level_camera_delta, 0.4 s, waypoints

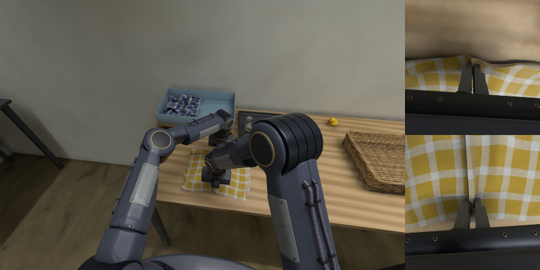R 56 705 397, 3 99 14, 99 -1 -15, 8. L 85 708 572, 0 100 0, 99 0 -15, 2. Base. Head 8 45. Camera 724, 0 71 70, 100 0 0

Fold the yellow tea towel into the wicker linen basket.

R499472499499499500497 L501470501500501500501 B499500500
